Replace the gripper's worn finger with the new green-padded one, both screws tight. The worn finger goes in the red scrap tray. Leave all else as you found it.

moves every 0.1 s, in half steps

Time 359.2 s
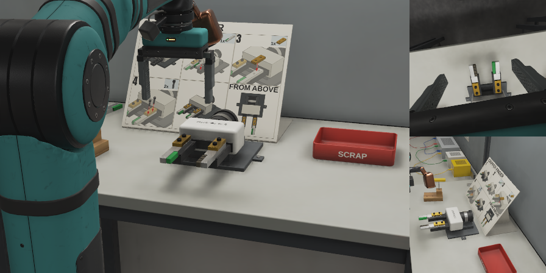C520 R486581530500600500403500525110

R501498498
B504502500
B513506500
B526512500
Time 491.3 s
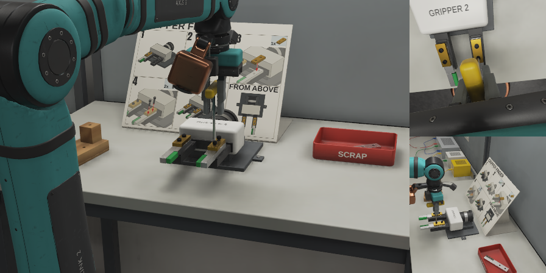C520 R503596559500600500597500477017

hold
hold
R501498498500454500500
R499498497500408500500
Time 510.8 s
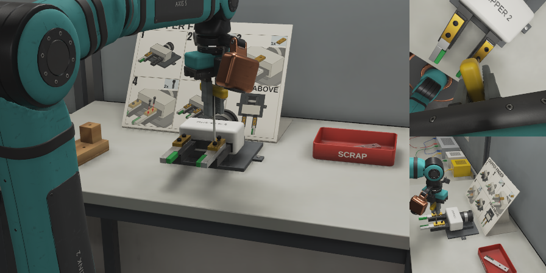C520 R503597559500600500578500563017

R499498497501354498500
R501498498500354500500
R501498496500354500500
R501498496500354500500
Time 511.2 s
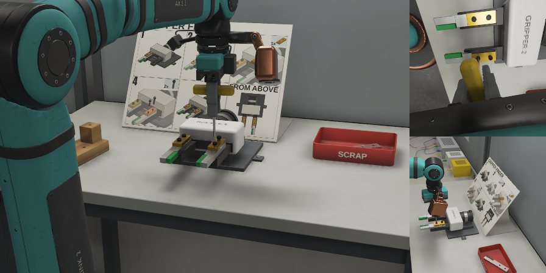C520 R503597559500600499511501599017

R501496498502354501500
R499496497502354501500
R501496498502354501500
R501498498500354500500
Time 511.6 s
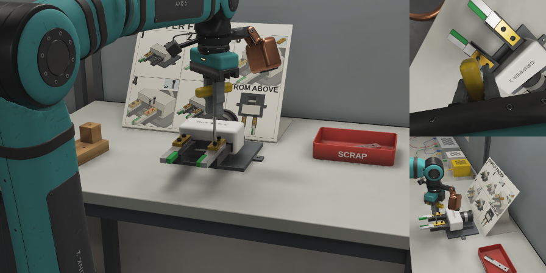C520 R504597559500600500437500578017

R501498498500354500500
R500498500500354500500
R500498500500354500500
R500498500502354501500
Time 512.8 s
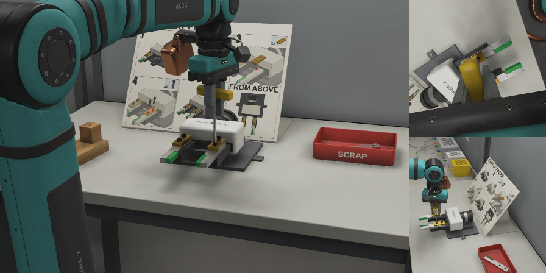C520 R504599559500600500440500420017

hold
hold
R499500497500544500500
R499500497500590500500
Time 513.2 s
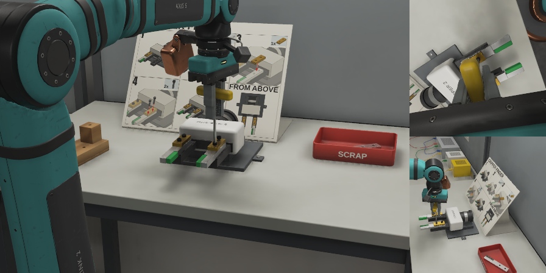C520 R504599559500600500438500422017

R499500497500628500500
R499500497500644500500
R499500497500650500500
R499500497500652500500
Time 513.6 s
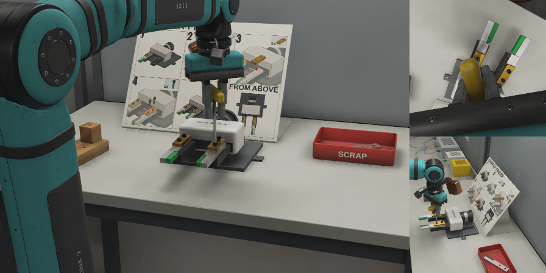C520 R504599559500600500402500481017

R499500497500652500500
R499500497501648498500
R499500497501626498500
R499500497501600498500
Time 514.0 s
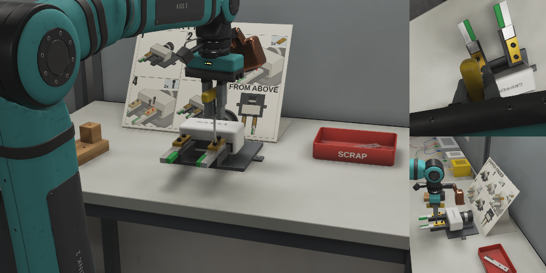C520 R504599559500600500417500556017

R499500497500580500500
R499500497500570500500
R499500497500566500500
R499500497500564500500
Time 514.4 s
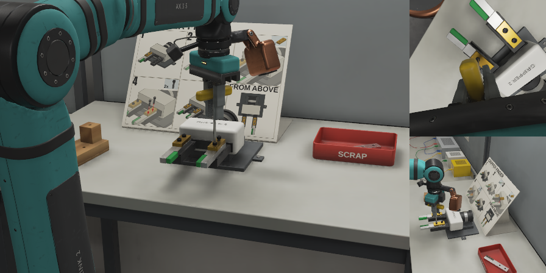C520 R504599559500600500445500583017

R499500497500554500500
R499500497500542500500
R499500497500532500500
R499500497500526500500
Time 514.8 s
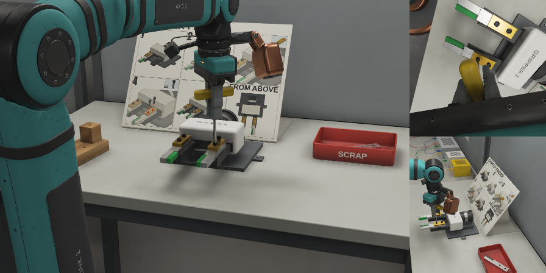C520 R504599559500600500466500594018

R499500497500526500500
R499500496500524500500
R499500496500524500500
R499500496500524500500
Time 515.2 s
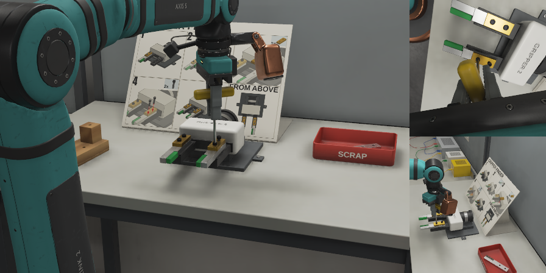C520 R503599559500600500477500597019

R499500497500526500500
R499500497500526500500
R501500498500526500500
R501500498500524500500
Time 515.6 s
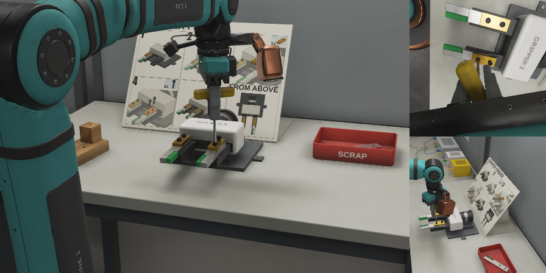C520 R503599559500600500488500599020

R501500498500524500500
R501498498500524500500
R499498497500526500500
R499498497500526500500
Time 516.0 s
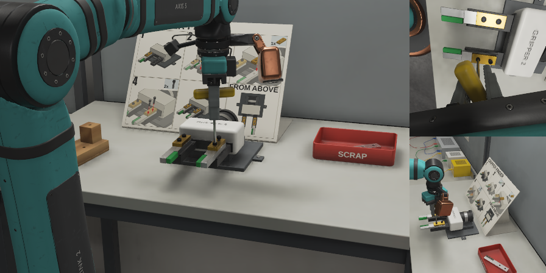C520 R503599559500600500499500600021

R499498497500526500500
R499498497500526500500
R499498497500526500500
R499498497500526500500
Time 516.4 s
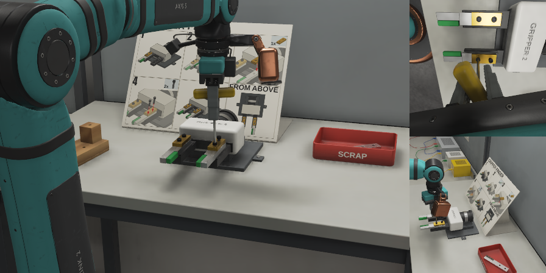C520 R503599559500600500510500600022

R501498498500526500500
R501498498500526500500
R501498498500526500500
R499498497500496500500
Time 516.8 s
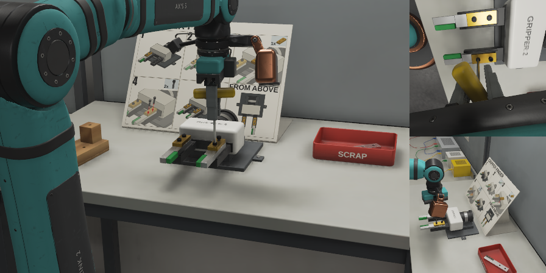C520 R503599559500600500521500598023

hold
hold
hold
hold
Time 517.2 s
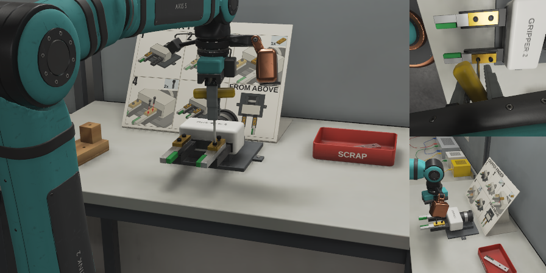C520 R503599559500600500516500599022

R499498497500480500500
R501498498502460501500
R501498498502444501500
R501496498502440501500
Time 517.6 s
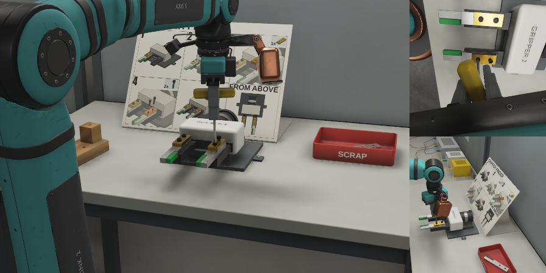C520 R503599559500600500499500600018

R499492497501456498500
R499486497501466498500
R501484498501444498500
R502486501500408500500
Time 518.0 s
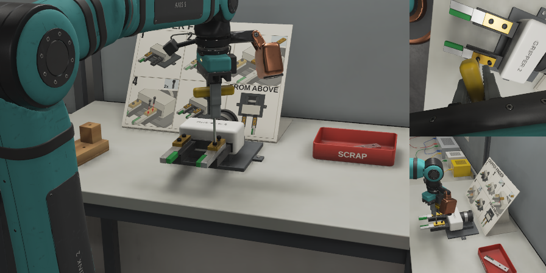C520 R503597559500600500475500597017

R503488503500374500500
R503490505500356500500
R503490509502350501500
R503492509502348501500
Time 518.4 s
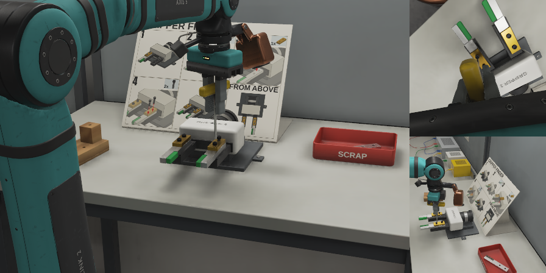C520 R504596560500600500418500557017

R504494514502346501500
R504494514500346500500
R506494514500346500500
R506496514500346500500
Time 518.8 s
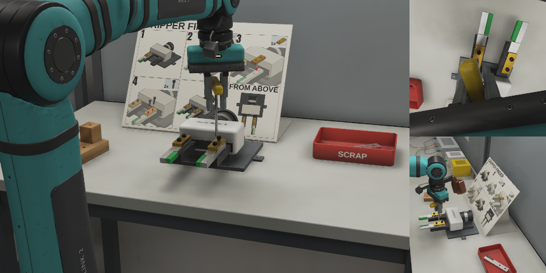C520 R505595562500600500402500479017

R506498514500346500500
R504498514500346500500
R502498513500346500500
R501498511500346500500
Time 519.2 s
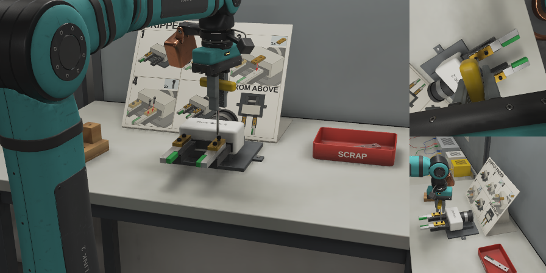C520 R506595564500600500449500414017

R499500508500346500500
R501500504500354500500
R499500502500392500500
hold
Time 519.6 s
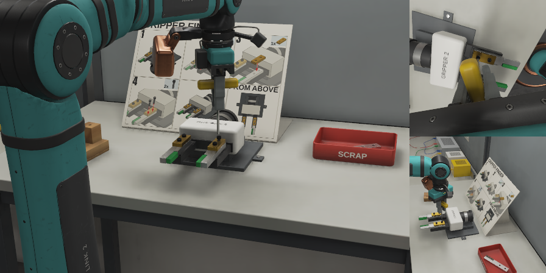C520 R506596566500600501524501403017

hold
hold
hold
R501498498500498500500
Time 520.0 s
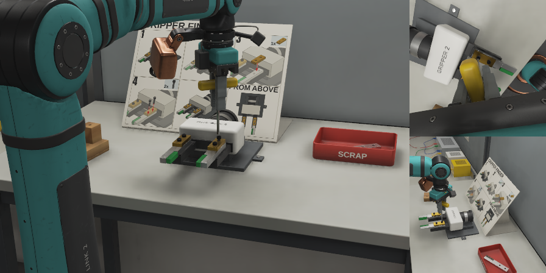C520 R506596566500600500535500406017

hold
hold
hold
R499500497
R501502498500502500500
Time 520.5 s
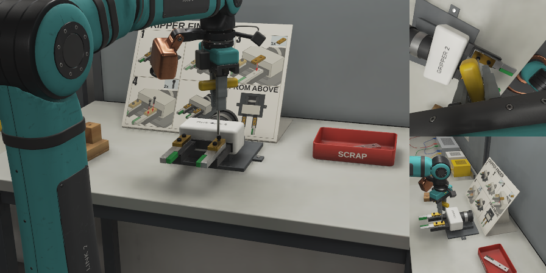C520 R506596566500600500535500406017

R501508498
R501512498
hold
hold
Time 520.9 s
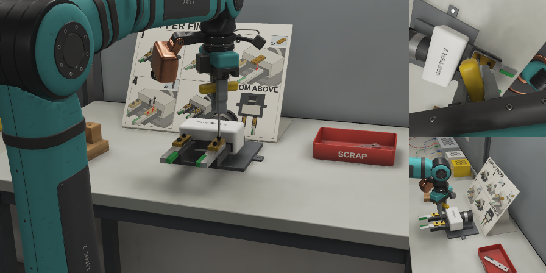C520 R506598566500600500534500406017

hold
R499500497500546500500
R499500497500590500500
R499500497500628500500
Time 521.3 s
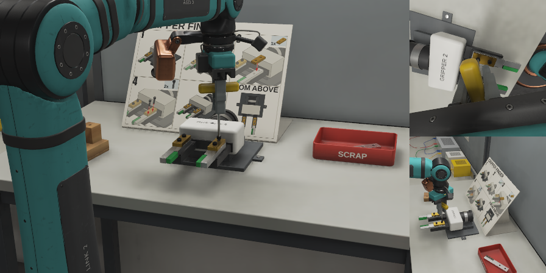C520 R506598566500600500509500400017

R499500497500644500500
R499500497500650500500
R497500497500652500500
R497500497500652500500
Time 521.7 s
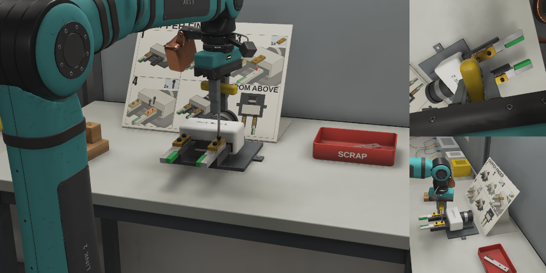C520 R506598565500600500436500424017

R497500497501652498500
R497500497501652498500
R496500499500652500500
R496500499502654501500
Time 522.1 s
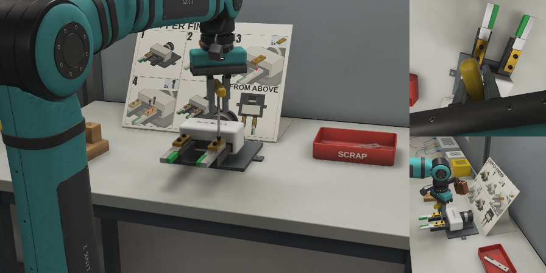C520 R506598565500600500401500484017

R496500499502654501500
R496500499500654500500
R496500499500652500500
R498500499500652500500
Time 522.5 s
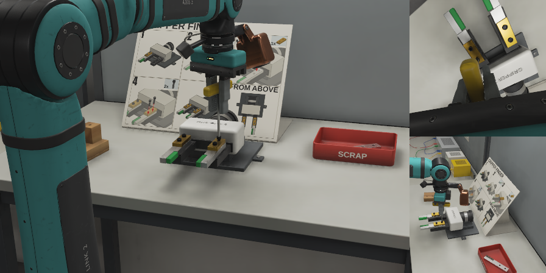C520 R506598565500600500427500569017

R498500499500652500500
R498500499500652500500
R498500499500652500500
R498500499500652500500
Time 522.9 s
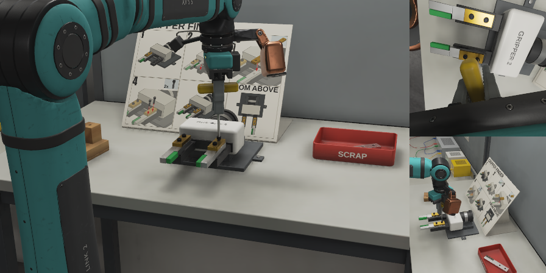C520 R506598566500600500500500600017

R498500499500652500500
R498500499499652502500
R498500499499654502500
R498500499499654502500
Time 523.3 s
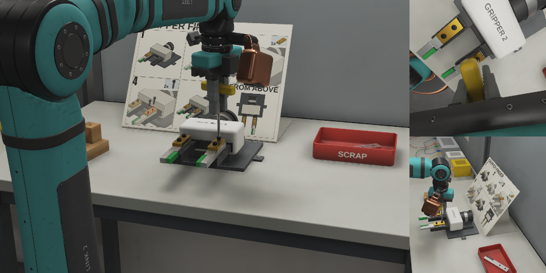C520 R506598566501600500573499569017

R498500499499654502500
R500500500502652501500
R500498500502644501500
R500492500502606501500
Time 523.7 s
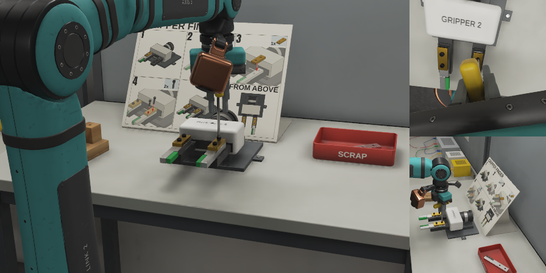C520 R506598566501600500600499496017

R500486500501564503500
hold
R499486497
hold
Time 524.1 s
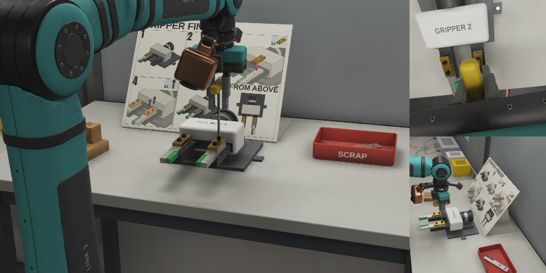C520 R506596566500600500597500477017

R499496497
hold
hold
R498498499500454500500
R499498497498408499500
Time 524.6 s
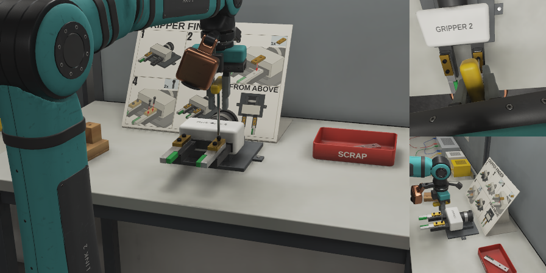C520 R506596566500600500599500487017

R499498497498368499500
R499498497501354498500
R497498497501348498500
R497498497501348498500
